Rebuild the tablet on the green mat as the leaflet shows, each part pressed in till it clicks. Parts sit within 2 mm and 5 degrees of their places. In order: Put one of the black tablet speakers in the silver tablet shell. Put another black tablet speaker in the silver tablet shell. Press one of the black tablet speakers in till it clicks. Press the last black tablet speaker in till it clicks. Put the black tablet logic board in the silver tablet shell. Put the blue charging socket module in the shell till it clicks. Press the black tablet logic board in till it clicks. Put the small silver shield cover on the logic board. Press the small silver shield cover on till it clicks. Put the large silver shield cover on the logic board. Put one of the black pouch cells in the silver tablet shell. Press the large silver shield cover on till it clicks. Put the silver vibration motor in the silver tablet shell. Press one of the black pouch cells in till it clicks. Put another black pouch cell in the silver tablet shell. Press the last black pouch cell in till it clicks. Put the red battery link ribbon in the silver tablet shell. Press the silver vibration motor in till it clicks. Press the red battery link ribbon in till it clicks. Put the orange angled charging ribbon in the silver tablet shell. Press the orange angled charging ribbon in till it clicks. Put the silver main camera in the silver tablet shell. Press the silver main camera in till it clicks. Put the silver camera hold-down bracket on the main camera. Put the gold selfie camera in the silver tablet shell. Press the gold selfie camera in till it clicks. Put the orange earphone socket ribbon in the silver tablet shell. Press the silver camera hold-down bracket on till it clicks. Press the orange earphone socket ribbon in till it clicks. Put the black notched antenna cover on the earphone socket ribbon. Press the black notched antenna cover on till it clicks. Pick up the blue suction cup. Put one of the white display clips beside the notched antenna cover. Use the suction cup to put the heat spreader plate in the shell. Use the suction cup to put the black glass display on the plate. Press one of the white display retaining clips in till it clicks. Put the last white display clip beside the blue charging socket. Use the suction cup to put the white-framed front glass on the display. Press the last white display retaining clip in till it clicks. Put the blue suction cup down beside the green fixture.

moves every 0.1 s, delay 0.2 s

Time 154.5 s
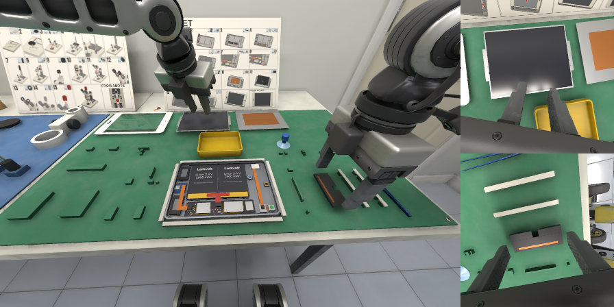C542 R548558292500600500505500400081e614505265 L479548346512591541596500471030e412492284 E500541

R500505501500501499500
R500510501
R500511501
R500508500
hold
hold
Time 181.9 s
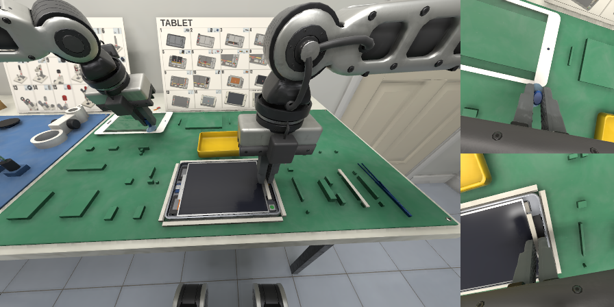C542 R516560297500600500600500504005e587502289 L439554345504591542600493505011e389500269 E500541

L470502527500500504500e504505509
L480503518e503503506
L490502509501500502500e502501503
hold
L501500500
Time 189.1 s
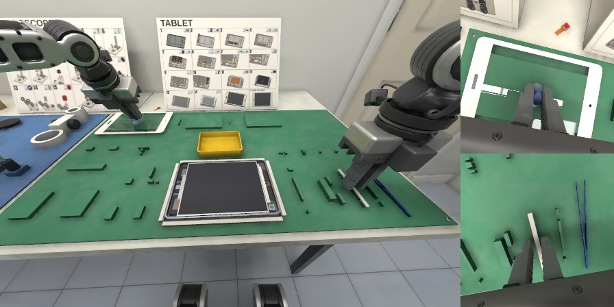C542 R559563294500600500600500505013e621517259 L424559360498590543600500505011e389506273 E500541

hold
R500500500501500500494
hold
hold
hold
hold
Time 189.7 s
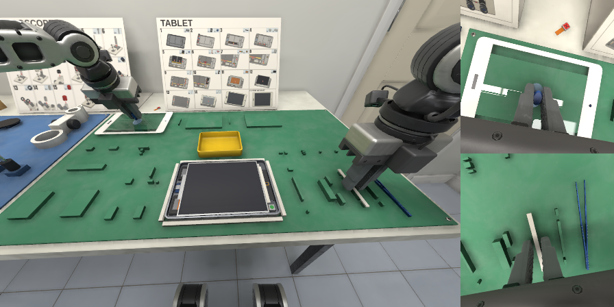C542 R559563294500600501600500505013e621517259 L424559360498590543600500505011e389506273 E500541

hold
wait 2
R500493500
R498487500
R489488500
R478494501
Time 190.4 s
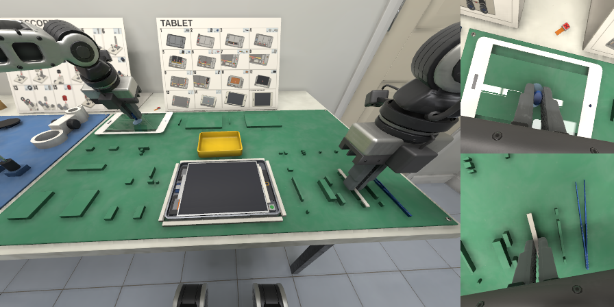C542 R559561294500600501600500505005e621516259 L424559360498590543600500505011e389506273 E500541

R464498501e480482528
R453499501e470477536
R445498501e461477541
R441499500e454479541
R439500500e448481538
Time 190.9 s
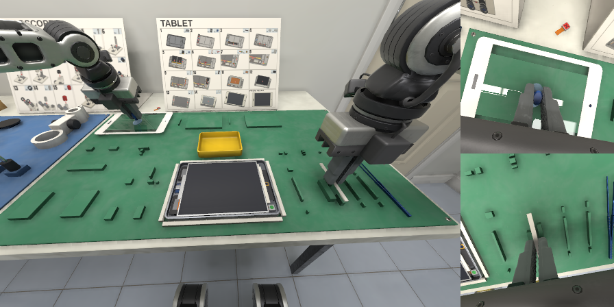C542 R542558295500600501600500505005e608507275 L424559360498590543600500505011e389506273 E500541

R438500500e445484533
R438501500e442488529
R438501501e441490524
R439501501e440493518
R439501501e441496513
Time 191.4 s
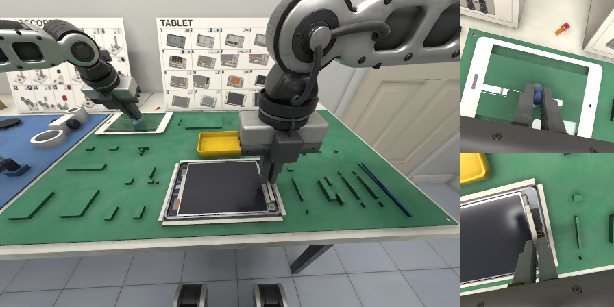C542 R513558294501600501600499505005e585500289 L424559359498590543600500505011e389505273 E500541

R440501501e442499508
R444501501e446501504
R458504501e459503501
R472506501
R486505501
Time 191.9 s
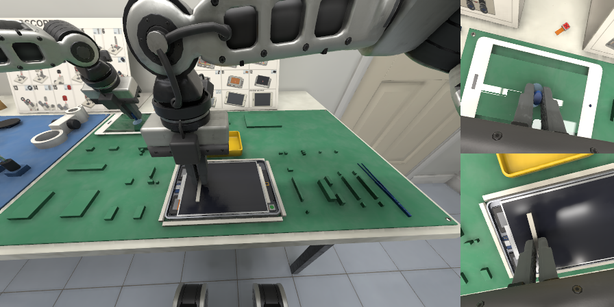C542 R479559294501600500600499505005e549498296 L424559359498590543600500505011e389506273 E500541

hold
hold
hold
R500500501
hold
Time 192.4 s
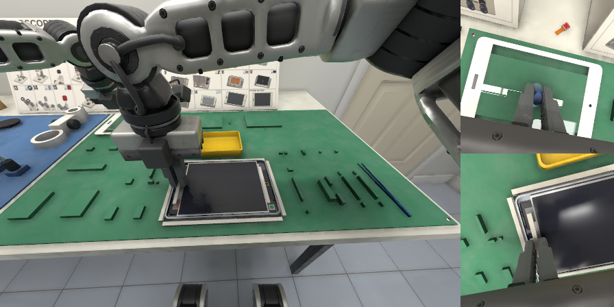C542 R474560294500600501600500505005e546499296 L424559359498590543600500505011e389506273 E500541

R500500502
hold
hold
hold
R501503500499500500500
R501505500
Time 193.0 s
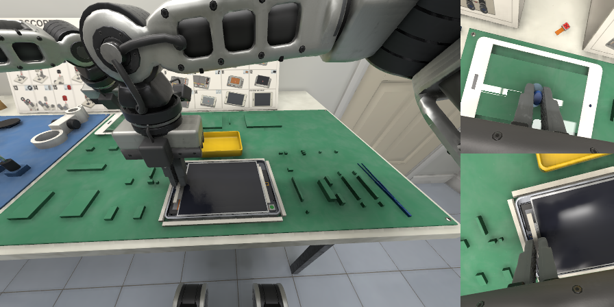C542 R474560295500600501600500505005e546499296 L424559359498590543600500505011e389506273 E500541

R501505500
R500504500
R500503500
hold
hold
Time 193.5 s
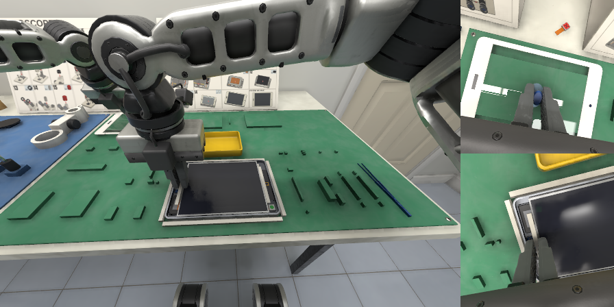C542 R475562295500600500600500505005e546500296 L424559360498590543600500505011e389506273 E500541

hold
R500500500500500500507
hold
hold
hold
R500499500
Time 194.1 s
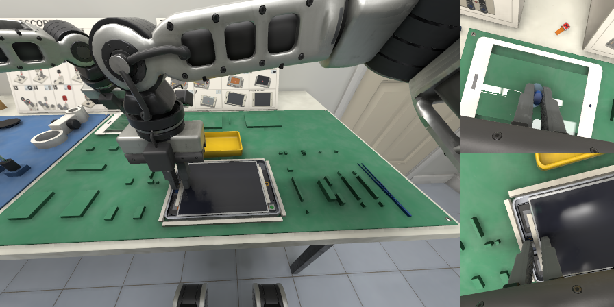C542 R475562295500600500600500505012e547500296 L424559359498590543600500505011e389506273 E500541

R499497500
R499496501500501500500
hold
L500504500
R500500500
hold
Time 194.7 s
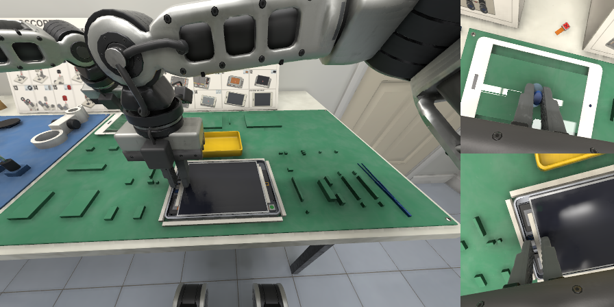C542 R475561295500600500600500504012e546500296 L424559360498590543600500505011e389506273 E500541

hold
R500500500500500500487
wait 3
R500501501
R500504501
R500508500500499499500
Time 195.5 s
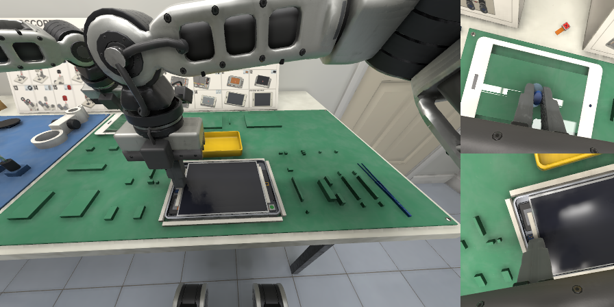C542 R475561295500600500600500504000e546500296 L424559360498590543600500505011e389506274 E500541

R500511500
R500513500
R500513500499500500500
R500512499
R500508499
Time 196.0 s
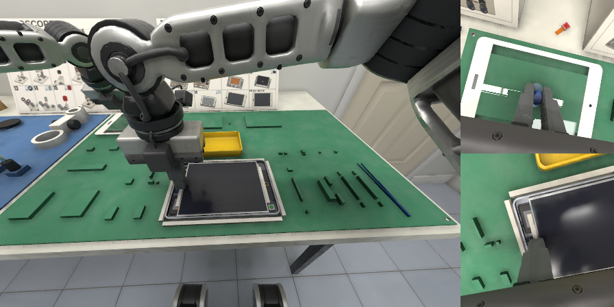C542 R474563295500600501600500504000e546500297 L424559360498590543600500505011e389506274 E500541

R500503499
hold
hold
R500495500
R501489500 L500502500
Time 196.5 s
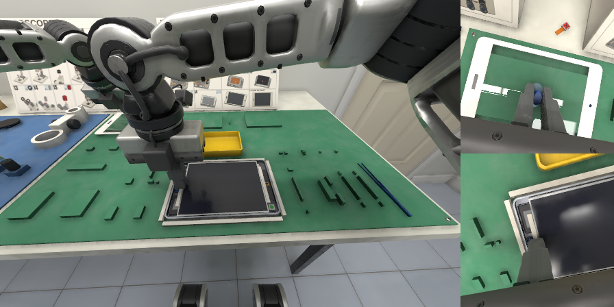C542 R475562295500600500600500504000e546500296 L424559360498590543600500505011e389506274 E500541

R509488500 L500494500
R519492498500500500530 L502486499500500499500
R532492495e531491497 L508484494
R543490493 L515490486
R551489493 L526494477
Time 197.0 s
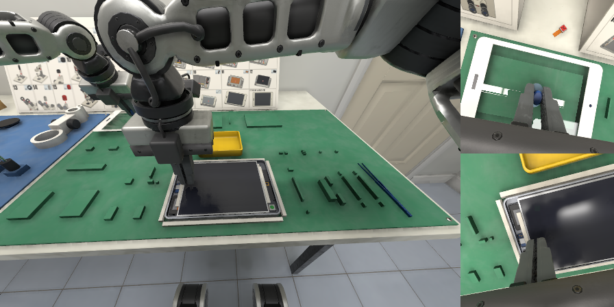C542 R482557294500600500600500505029e554497295 L426555358499590543600499505011e389504273 E500541

R554488492 L535494470
R555488492 L541495464
R555488492e554500480 L544495462e508484499
R555488492e553502475 L545497461e512482501
R556488492e552507472 L545498460e516482504
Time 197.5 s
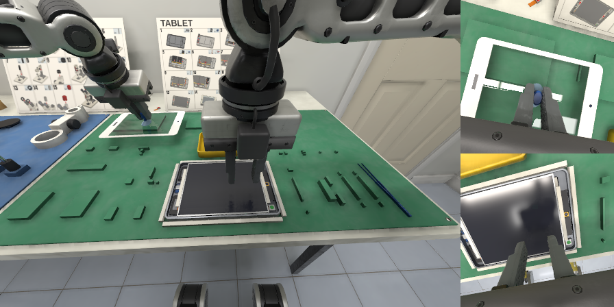C542 R510551290500600500600500504030e583497289 L444552342499590543600499505011e391499271 E500541

R556488492e550512469 L545500460e519483506
R556488492e548514465 L546500460500500500500e524481508
R556489492e544517462 L545502460e529480510
R555489492e540520460 L545502461e533480510
R553489492e534522460 L545501461e537480509
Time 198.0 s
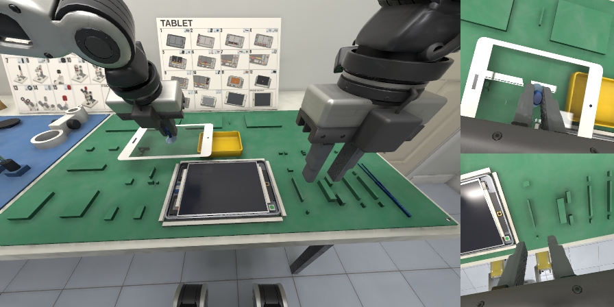C542 R537546286500600500600500504030e605501275 L466552323498590543600499505011e399491273 E500541

R550489492e528522462 L545501461e542480508
R540491494 L543502462e544481506
R528494497 L539504465e544484505
R514497499 L529508475e535491504
L518512485
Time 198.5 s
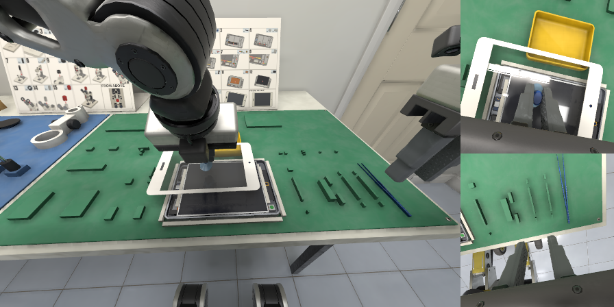C542 R562540282500600500600500505030e622513253 L491553301498590543600500505011e424479278 E500541

L508510493
R500500500
hold
hold
hold
hold
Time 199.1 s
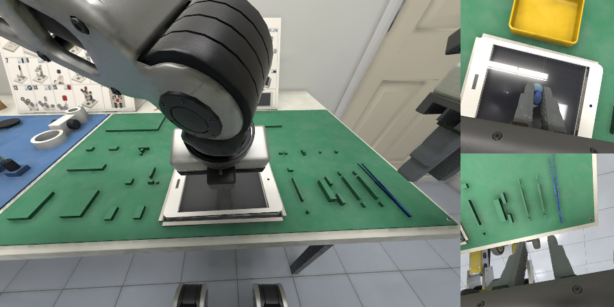C542 R564540282500600500600500504030e623514253 L495556297499590543600499505011e430478279 E500541

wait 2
L500502500500499501500
L500504500500499502500
L500505500
L500504500
L500503500
R500500499
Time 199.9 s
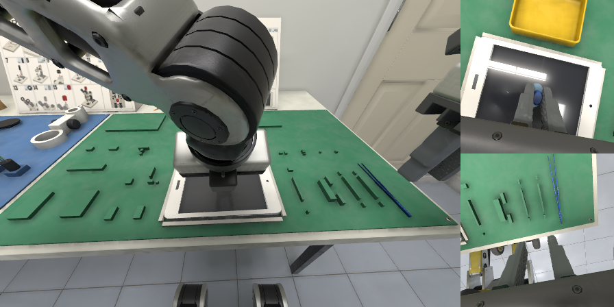C542 R564540282500600500600500504030e623514253 L495558297497590543600501506011e432478280 E500541

hold
R500500500
L500501500500500499500
L499501500500500493500
L498501500501500486500
L498501500501500483500
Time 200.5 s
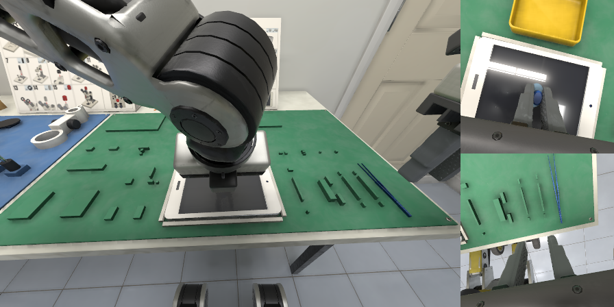C542 R563540282500600500600500504030e623514253 L495558297498590543600500506011e430478280 E500541

L498501500501500483500
L498502500500500487500
L499504500500500491500
L499508500
L500513500e504502504
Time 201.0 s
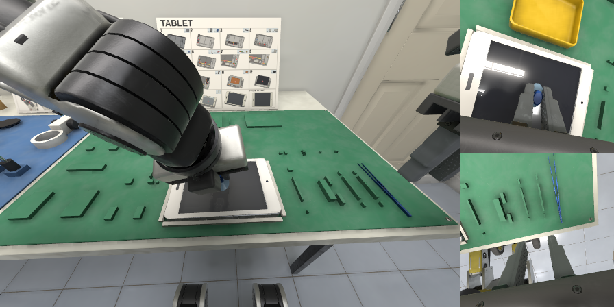C542 R564540282500600500600500504030e623514253 L495558297520587545597475506011e416483279 E500541

L500514500e506501504
L500511500
L499501500
L499491500
L499490500
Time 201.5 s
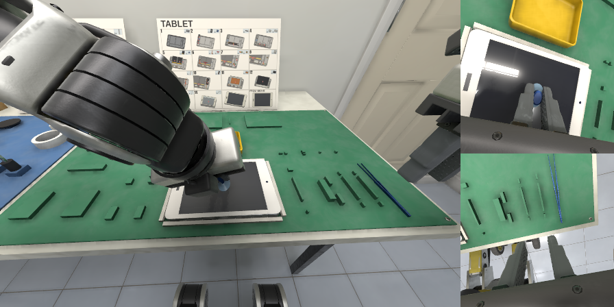C542 R563540282500600500600500504030e623514253 L495558297522586546596472505011e416483278 E500541

hold
L500499500
hold
L500498500
L500493500
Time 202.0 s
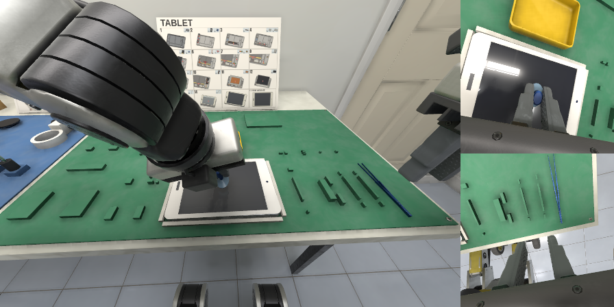C542 R564540282500600500600500504030e623513253 L494556297522587545596473506011e415482277 E500541

L502488501
L508489506500501501500
L515495513500503503500
L525498522500506505500
L534499528500509506500e535502517
